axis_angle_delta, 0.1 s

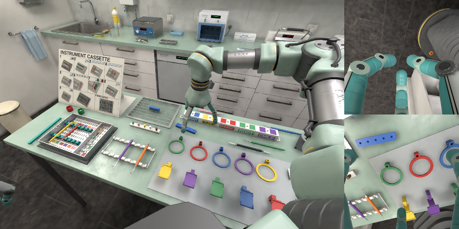R 478 -323 136, -1 0 -100, -99 10 1, 141, tips 0 -79 147, 68 39 147, -68 39 147. L 419 291 143, 0 -1 -100, -4 -100 1, 20, tips 0 18 146, 16 -9 147, -15 -9 147. Base. Head -26 41. Camera 102 -36 570, 67 -33 -66, -44 -90 0

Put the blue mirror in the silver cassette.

right position: -1.5 -4.2 0.0; rotation: 0.00 0.01 -1.00 4.1; gripper: 13.1; thumb: 0.0 0.6 -0.1; index: -0.3 -0.2 -0.1; middle: 0.3 -0.2 -0.1
left position: 0.0 0.0 0.0; gripper: 2.0; thumb: 0.0 0.1 0.1; index: -0.1 0.0 0.0; middle: 0.0 0.0 0.0
base: 0.0 0.0 0.0
head: 0.1 0.0
